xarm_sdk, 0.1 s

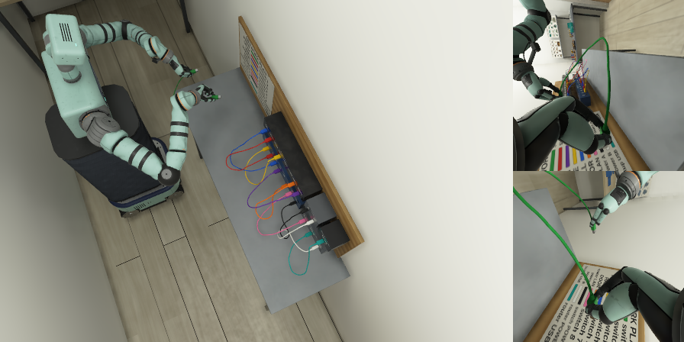R 517 -210 1105, 67 -25 -70, 35 94 1, 2, tips 13 29 104, 13 50 105, 6 38 52. L 484 2 1028, 72 -1 -69, 1 100 0, 3, tips 13 -28 104, 14 -49 106, 6 -38 53. Base. Camera 289 -1087 2576, 16 31 -94, 91 -42 2
right.set_servo_cartesian([516.8, -210.1, 1105.1, 179.1, 45.5, 158.7])
right.set_gripper_position(26)
right.move_thumb(13.4, 28.6, 104.1)
right.move_index(13.2, 49.8, 105.0)
right.move_middle(5.6, 37.5, 52.4)
left.set_servo_cartesian([483.9, 2.0, 1027.8, -179.9, 46.4, 179.5])
left.set_gripper_position(33)
left.move_thumb(12.7, -27.7, 104.2)
left.move_index(13.9, -48.9, 105.7)
left.move_middle(5.7, -37.9, 52.8)
base.move(0.0, 0.0, 0.0)

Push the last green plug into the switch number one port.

right.set_servo_cartesian([505.2, -220.2, 1097.3, 179.8, 44.8, 158.1])
right.set_gripper_position(0)
right.move_thumb(16.3, 53.1, 93.1)
right.move_index(18.1, 25.8, 93.0)
right.move_middle(5.6, 37.6, 52.4)
left.set_servo_cartesian([482.8, 1.1, 1027.5, -179.9, 46.1, 179.3])
left.set_gripper_position(0)
left.move_thumb(14.7, -42.7, 99.2)
left.move_index(15.9, -33.9, 99.7)
left.move_middle(5.7, -37.9, 52.7)
